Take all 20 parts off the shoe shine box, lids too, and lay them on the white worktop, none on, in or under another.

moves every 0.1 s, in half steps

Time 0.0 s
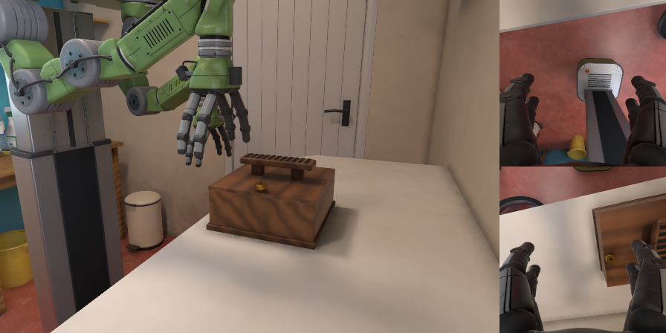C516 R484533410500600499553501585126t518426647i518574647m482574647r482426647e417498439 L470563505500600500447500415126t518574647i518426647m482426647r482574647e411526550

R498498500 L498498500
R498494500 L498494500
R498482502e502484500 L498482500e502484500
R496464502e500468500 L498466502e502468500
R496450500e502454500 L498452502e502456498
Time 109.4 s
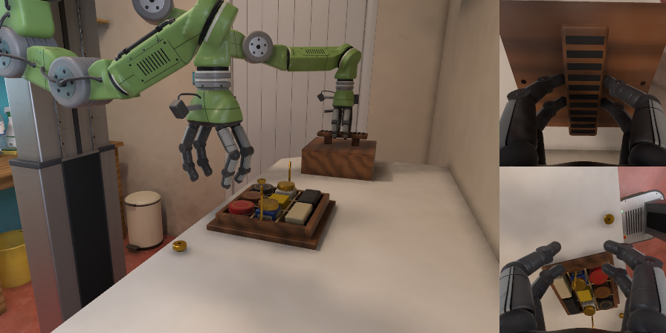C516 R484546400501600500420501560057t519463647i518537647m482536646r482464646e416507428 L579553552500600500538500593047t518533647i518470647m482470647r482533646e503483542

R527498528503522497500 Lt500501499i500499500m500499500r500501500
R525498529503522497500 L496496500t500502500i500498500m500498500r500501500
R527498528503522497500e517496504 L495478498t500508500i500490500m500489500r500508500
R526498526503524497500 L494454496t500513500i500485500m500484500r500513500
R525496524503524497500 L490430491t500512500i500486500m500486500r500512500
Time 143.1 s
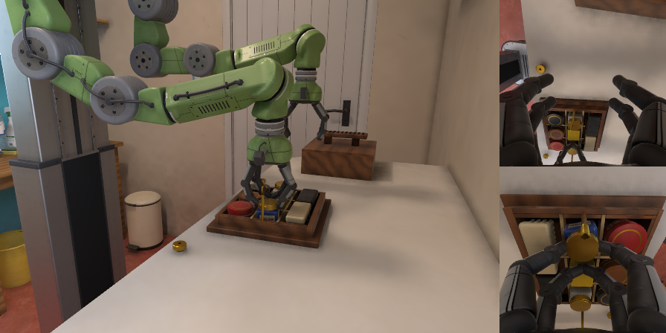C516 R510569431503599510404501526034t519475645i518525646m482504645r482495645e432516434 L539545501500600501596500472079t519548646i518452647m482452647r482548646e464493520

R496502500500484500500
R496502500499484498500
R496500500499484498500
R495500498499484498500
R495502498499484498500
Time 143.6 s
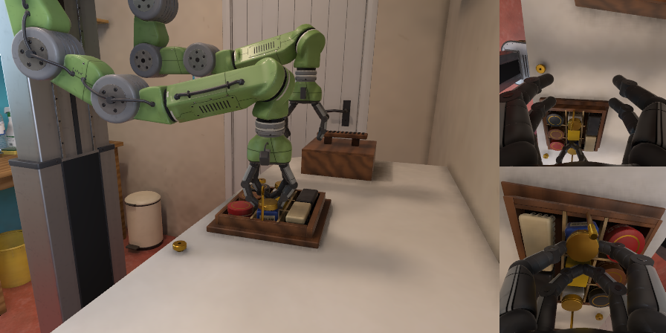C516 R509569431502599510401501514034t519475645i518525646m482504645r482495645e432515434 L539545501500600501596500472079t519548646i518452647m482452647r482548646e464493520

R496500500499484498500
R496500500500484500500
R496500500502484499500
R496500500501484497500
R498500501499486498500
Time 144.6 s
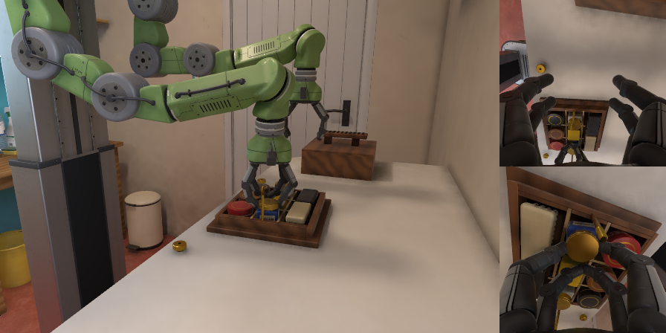C516 R509569431500599510400500497034t518475645i518525646m482504645r482495645e433514434 L538545501500600501596500472079t519548646i518452647m482452647r482548646e464493520

Ri501447465
Ri501447465
R497500499501494497500i501447465
R497502499501486497500i501447465
R496500500499480498500i501447465
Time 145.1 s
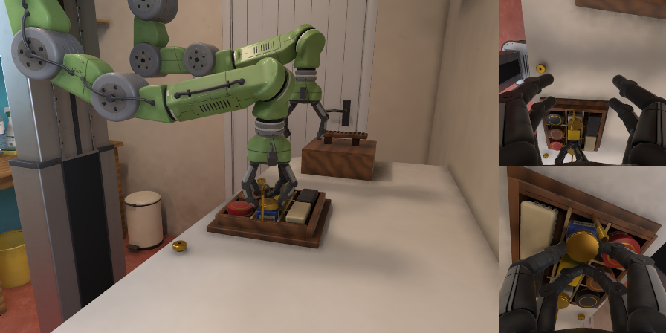C516 R508569431500599511400501494034t518475645i518525646m482504645r482495645e433514434 L538545501500600501596500472079t519548646i518452647m482452647r482548646e464493520

R495500498499478498500i501447465
R497500497499478498500i501447465
R497500497499478498500i501447465
R497500499499480498500i501447465
R499500498501488497500i501447465
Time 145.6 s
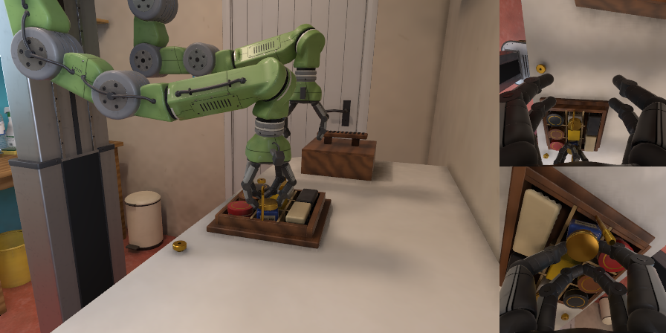C516 R507569431497599510403500476034t518475645i518525646m482504645r482495645e433513434 L538545501500600501596500472079t519548646i518452647m482452647r482548646e464493520

R499500498501494497500i501447465
Ri501447465
R500500500
hold
R497498499500500500500 L497494499
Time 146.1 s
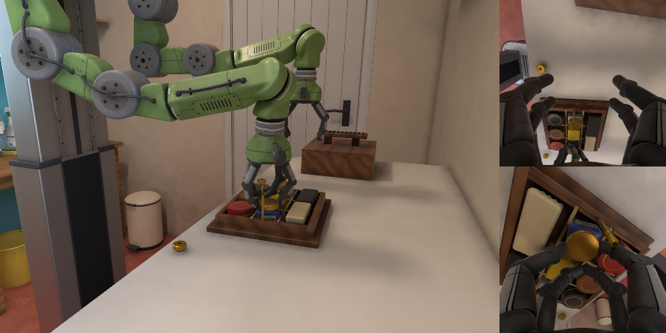C516 R507569431497599510403500474034t518475645i518525646m482504645r482495645e433513434 L538545501500600501596500472079t519548646i518452647m482452647r482548646e464493520

hold
L498496501
R498498501
hold
hold
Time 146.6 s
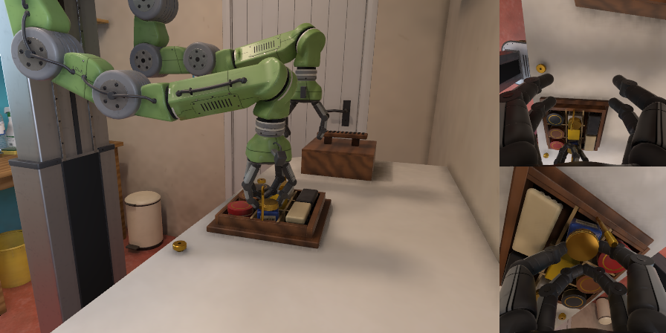C516 R507569431497599510403500474034t518475645i518525646m482504645r482495645e433513434 L539544501500600501596500472079t519548646i518452647m482452647r482548646e464493520

Rt500523491i501464483m500469479r500531479
Rt500504499i500493499m500494498r500506498
Rt500499500i500501500m500501500r500499500
Rt500499500i500501500
Rt500499500i500501500m500501499r500499499
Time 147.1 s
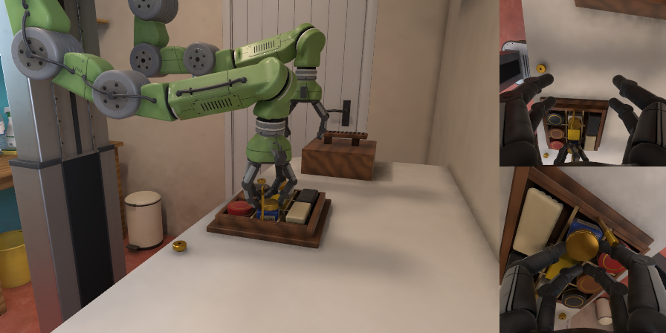C516 R508569431497599510403500474039t518473646i518527647m482507646r482493646e433513434 L539544501500600501596500472079t519548646i518452647m482452647r482548646e464493520

Rt500498500i500502500m500501500r500499500
Rt500492500i500507500m500510500r500490500
Rt500484500i500514499m500521500r500478500
Rt500489501i500510500m500525501r500475501
Rt500496501i500504500
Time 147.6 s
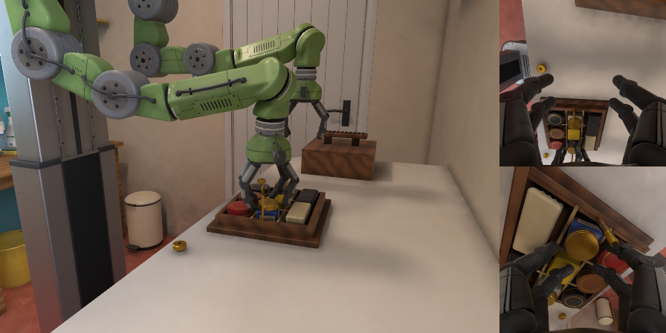C516 R507569431497599510403500474064t518459646i518539646m482525647r482474646e433513434 L539544501500600501596500472079t519548646i518452647m482452647r482548646e464493520

Rt500502500i500498500m500510500
Rt500504500i500496500
Rt500504500
Rt500504500
hold
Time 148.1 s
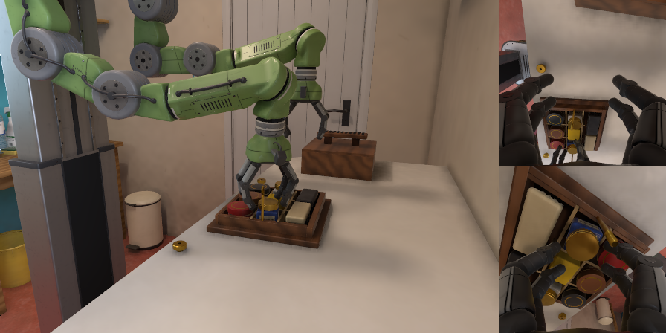C516 R507569431497599510403500474055t518464647i518536646m482535647r482466647e433513434 L539544501500600501596500472079t519548646i518452647m482452647r482548646e464493520

hold
R498498501499504498500
R500498500501516497500
R504500498502530499500
R506500500500546500500
R506498500500554500500
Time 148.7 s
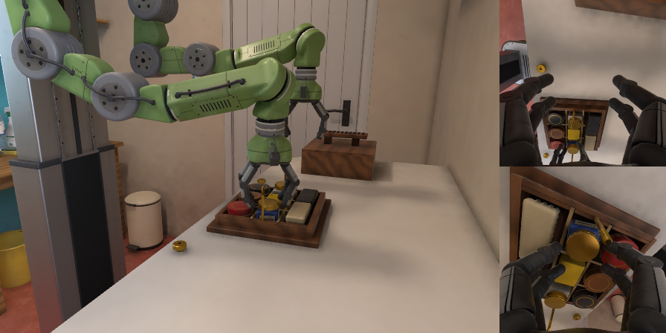C516 R509569431500599511400501495055t518465647i518536646m482535647r482466647e433514434 L539544501500600501596500472079t519548646i518452647m482452647r482548646e464493520

R504498500500558500500
R506498500500558500500
R506496500500558500500
R505496496500558500500
R502498495500558500500
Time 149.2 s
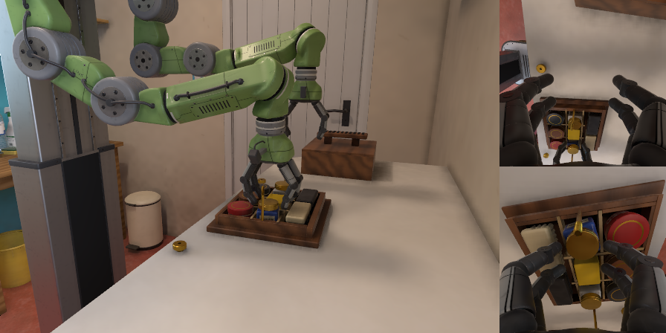C516 R511568431505599509412500547055t518465647i518536646m482535647r482466647e432516434 L539544501500600501596500472079t519548646i518452647m482452647r482548646e464493520

R504498494499558498500
R502498495500558500500
R502498495502558499500
R501498493502558499500
R501500493500554500500
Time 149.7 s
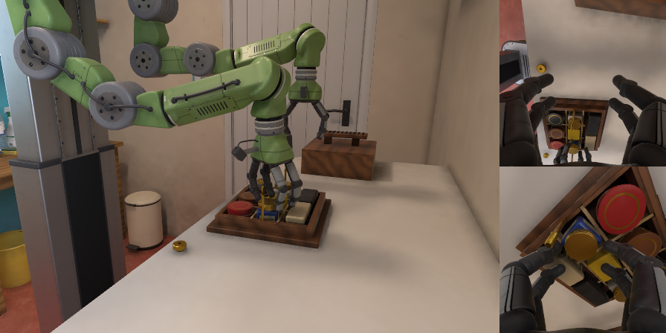C516 R513568429510599506444500583055t518465647i518536646m482535647r482466647e431519434 L539544501500600501596500472079t519548646i518452647m482452647r482548646e464493520

R500498494500548500500
R498498496500540500500
R498498496500530500500
R498498496500520500500
hold
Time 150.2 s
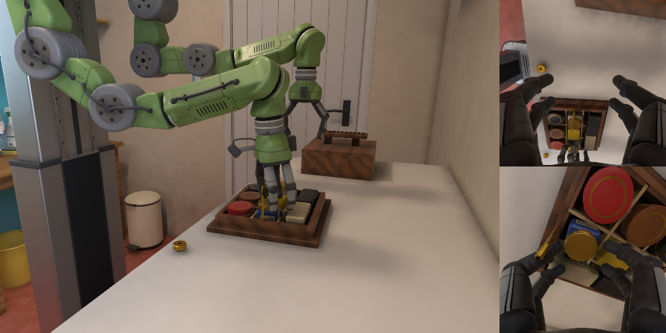C516 R513568428511599502478500598055t518465647i518536646m482535647r482466647e430519435 L539544501500600501596500472079t519548646i518452647m482452647r482548646e464493520

R497498499
hold
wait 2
Rt500504500i500496500m500496500r500505500
Rt500505500i500495500m500495500
Rt500505500i500495500m500495500r500505500
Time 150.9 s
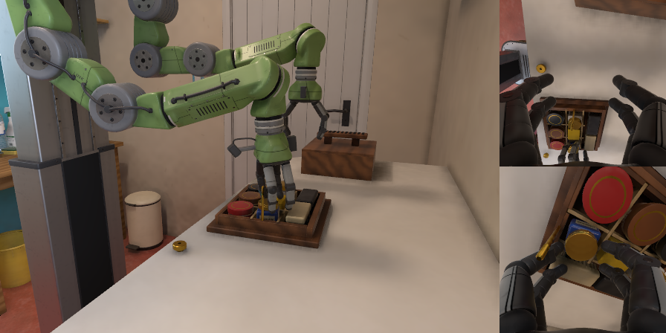C516 R513568427511599502480500598047t518469647i518532647m482531647r482469647e431519435 L539544501500600501596500472079t519548646i518452647m482452647r482548646e464493520

Rt500505500i500495500m500495500r500505500
Rt500505500i500495500m500495500r500505500
Rt501500500i500495500m500495500r500505500
Ri500495500m500495500r500505500
Rt500499500i500501500m500495500r500505500
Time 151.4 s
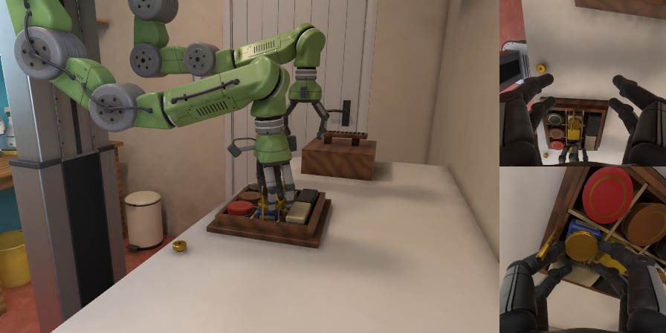C516 R513568427511599502480500598041t519470647i518527647m482524647r482477647e431519435 L539544501500600501596500472079t519548646i518452647m482452647r482548646e464493520

Ri500501500m500495500r500505500
Rm500495500r500505500
Rm500495500r500505500
Rm500495500r500505500
Rm500495500r500505500
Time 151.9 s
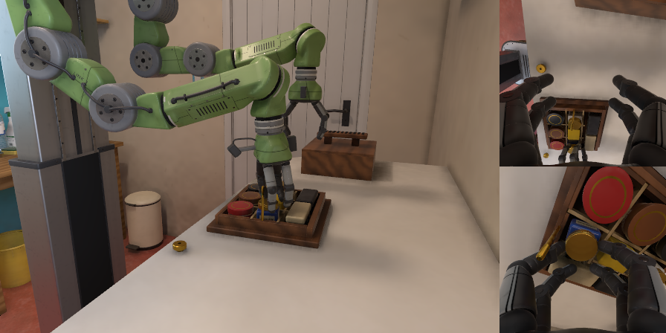C516 R513568427511599502480500598042t518470647i518528647m482517647r482484647e431519435 L539544501500600501596500472079t519548646i518452647m482452647r482548646e464493520

Rm500495500r500505500
Rm500495500r500505500
Rm500495500r500505500
Rm500495500r500506500
Rm500495500r500506500
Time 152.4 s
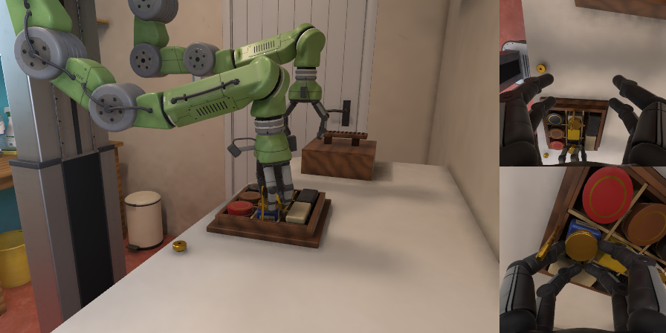C516 R513568427511599502480500598042t518470647i518528647m482509647r482492647e431519435 L539544501500600501596500472079t519548646i518452647m482452647r482548646e464493520

Rm500495500r500505500
Rt500504499i500495499m500496498r500504498
Rt500511497i500485496m500488493r500512493
Rt500517495i500477493m500480489r500520489
Rt500517495i500476492m500479489r500522488
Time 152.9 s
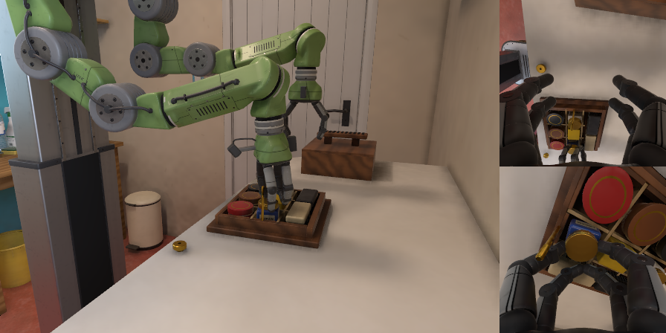C516 R513568427511599502480500598036t518473646i518525646m482506645r482495646e431519435 L539544501500600501596500472079t519548646i518452647m482452647r482548646e464493520

Rm500479489
hold
Ri500476491
hold
hold
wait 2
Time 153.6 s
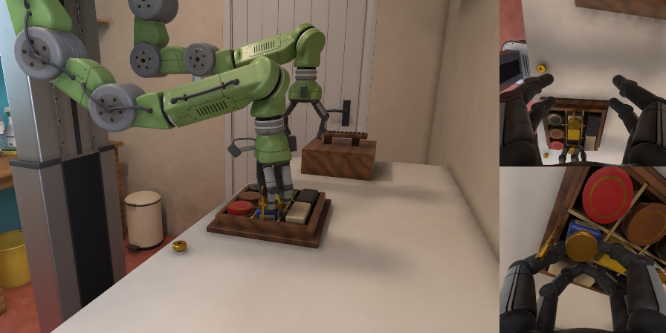C516 R513568427511599502480500598036t518474646i518525646m482506645r482496646e431519435 L539544501500600501596500472079t519548646i518452647m482452647r482548646e464493520

hold
hold
hold
hold
hold
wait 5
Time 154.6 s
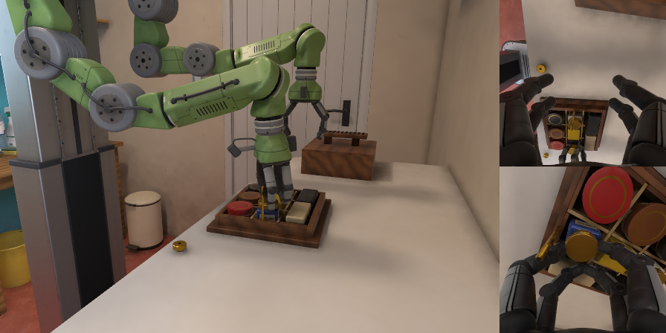C516 R513568427511599502480500598036t518474646i518525646m482506645r482496646e431519435 L539544501500600501596500472079t519548646i518452647m482452647r482548646e464493520

hold
hold
hold
hold
hold
hold
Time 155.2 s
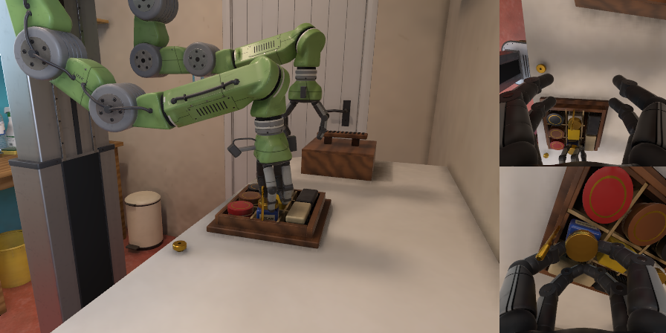C516 R513568427511599502480500598036t518474646i518525646m482506645r482496646e431519435 L539544501500600501596500472079t519548646i518452647m482452647r482548646e464493520

hold
hold
hold
hold
hold
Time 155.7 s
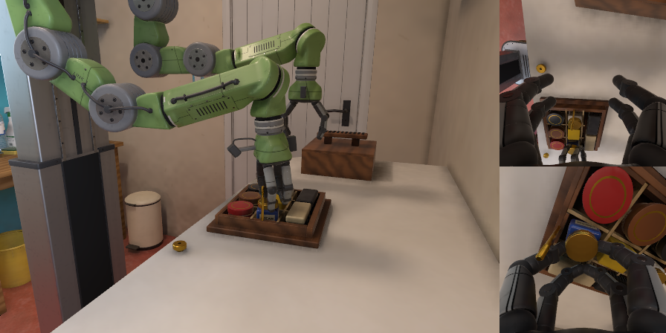C516 R513568427511599502480500598036t518474646i518525646m482506645r482496646e430519435 L539544501500600501596500472079t519548646i518452647m482452647r482548646e464493520

hold
hold
hold
hold
hold
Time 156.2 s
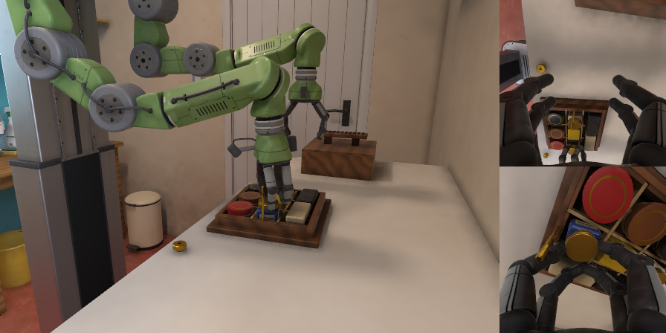C516 R513568427511599502481500598036t518474646i518525646m482506645r482496646e430519435 L539544501500600501596500472079t519548646i518452647m482452647r482548646e464493520

hold
hold
Rt500508498i500487497m500489495r500511495
Rt500499500i500499500m500499500r500501500
Ri500501500m500501500r500499500
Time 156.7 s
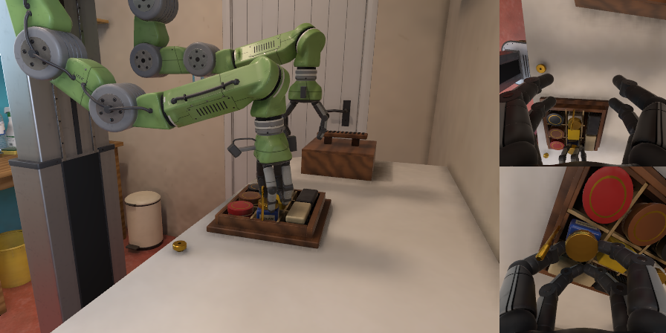C516 R513568427511599502480500598038t518472646i518526647m482507646r482494646e430519435 L539544501500600501596500472079t519548646i518452647m482452647r482548646e464493520

Rt500499500i500502500m500501500r500499500
Rt500499499i500502499m500502499r500498499
Rt500498500i500502500
Rt500491500i500508500m500513500r500487500
Rt500489500i500509500m500521501r500480501
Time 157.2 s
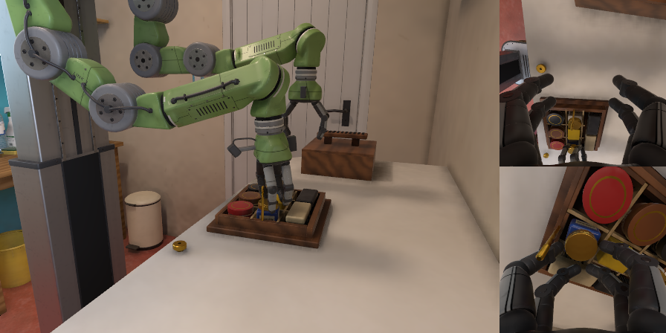C516 R513568427511599502480500598051t518465646i518532647m482515646r482486646e431519435 L539544501500600501596500472079t519548646i518452647m482452647r482548646e464493520

Rt500493500i500506500m500521501r500478501
Rt500499500i500501500
R498498501t500503500i500497500
R498494501t500504500
Rt500505500
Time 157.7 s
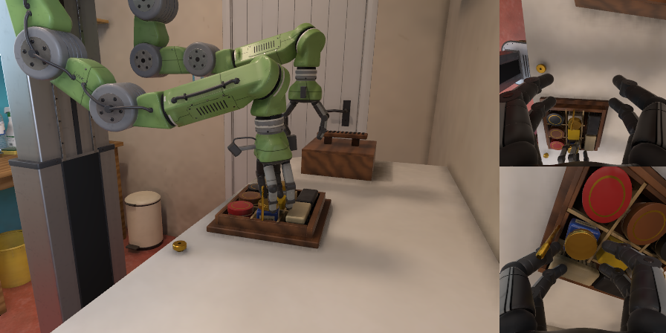C516 R513567427511599502480500598053t518464646i518533646m482532647r482468647e431519435 L539544501500600501596500472079t519548646i518452647m482452647r482548646e464493520

R497496499
hold
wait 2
Rt500504500i500495500m500495500r500505500
hold
Rt500504500i500495500m500495500r500505500
